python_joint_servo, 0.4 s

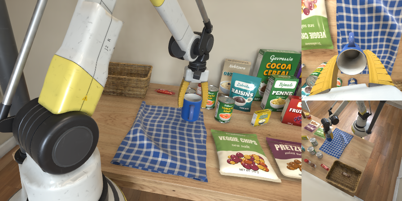R joints -15 30 130 0 90 -41, 565 147 881, 1 0 -100, -83 56 -1, 74. Torso joints 41. Camera -12 -364 1284, 52 72 -46, 82 -56 5
arm.servo_j([-0.270, 0.525, 2.268, -0.005, 1.563, -0.708])
arm.gripper.move(0.074)
torso.move(0.041)

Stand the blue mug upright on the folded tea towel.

arm.servo_j([-0.367, 0.464, 2.396, 0.000, 1.572, -0.611])
arm.gripper.move(0.064)
